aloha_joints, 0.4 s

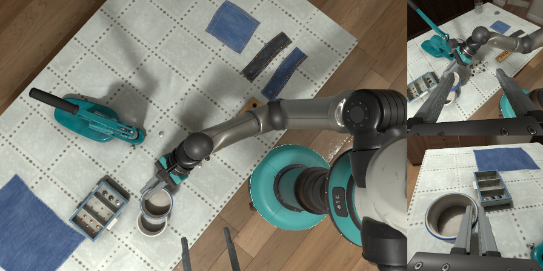R joints 23 13 -16 104 -148 68 -8, 540 -52 855, 67 46 -58, 53 -85 -6, 9. L joints 59 42 -28 112 -77 87 -19, 387 48 1067, 9 -77 -63, -99 -14 3, 80. Torso joints 180. Camera 384 -89 1805, -1 -11 -99, -100 9 0
[1.034, 0.737, -0.492, 1.957, -1.350, 1.525, -0.330, 1.00, 0.397, 0.221, -0.272, 1.807, -2.575, 1.182, -0.144, 0.11, 0.180]

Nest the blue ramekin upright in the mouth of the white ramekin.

[1.034, 0.737, -0.492, 1.957, -1.350, 1.524, -0.330, 1.00, 0.493, 0.113, -0.359, 1.620, -2.634, 1.100, -0.149, 0.00, 0.180]
